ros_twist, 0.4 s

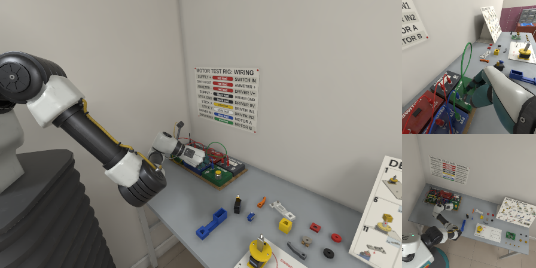R 297 -585 102, 44 -49 -75, -72 -69 3, 1, tips 16 34 125, 16 55 126, 6 44 67, -10 41 60, -21 40 55. Base. Camera -463 -476 580, 91 -11 -41, -15 -99 -7

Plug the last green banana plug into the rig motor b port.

twist: {linear: {x: 0.002, y: -0.001, z: -0.031}, angular: {x: 0.04, y: -0.02, z: -0.01}}
gripper: {position: 0.000}
thumb: {thumb_x: 0.000, thumb_y: 0.000, thumb_z: 0.000}
index: {index_x: 0.000, index_y: 0.000, index_z: 0.000}
middle: {middle_x: 0.000, middle_y: 0.000, middle_z: 0.000}
ring: {ring_x: 0.000, ring_y: 0.000, ring_z: 0.000}
little: {little_x: 0.000, little_y: 0.000, little_z: 0.000}
cmd_vel: {linear: {x: 0.000, y: 0.000}, angular: {z: 0.000}}
